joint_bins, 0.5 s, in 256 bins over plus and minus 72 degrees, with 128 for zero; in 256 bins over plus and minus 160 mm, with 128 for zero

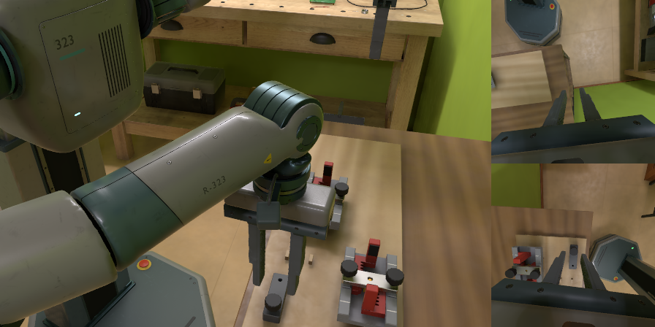R joints 91 34 -85 107 91 -94 -28, 576 -136 92, 1 0 -100, -98 -20 -1, 38. L joints 117 76 -101 108 101 -102 49, 490 501 186, 0 0 -100, -29 96 0, 33. Torso joints 651. Base. Camera 767 -527 608, -42 69 -59, 85 52 -1

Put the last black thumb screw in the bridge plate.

123 128 126 128 122 131 121 77 128 128 128 128 128 128 128 65 128 128 128 128
